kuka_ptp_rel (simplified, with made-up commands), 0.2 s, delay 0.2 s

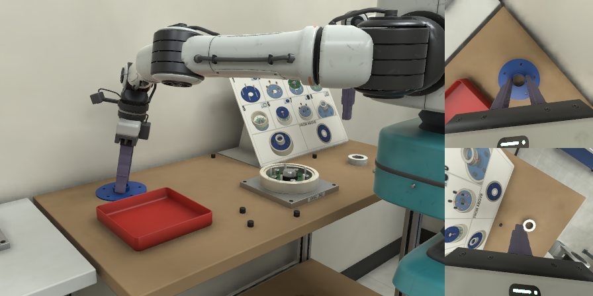R joints 92 56 -85 103 -88 96 -60, 457 -281 972, 0 0 -100, -95 -30 0, 0. L joints 89 30 -107 49 -91 73 -103, 642 344 860, 12 16 -98, 82 -57 0, 38. Torso joints 366. Base. Camera -253 765 1236, 74 -61 -29, -63 -77 0

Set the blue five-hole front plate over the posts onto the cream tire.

L: PTP_REL {A1 2.95, A2 1.08, A3 0.46, A4 2.79, A5 0.20, A6 2.87, A7 1.05}
L: GRIP(1.1)
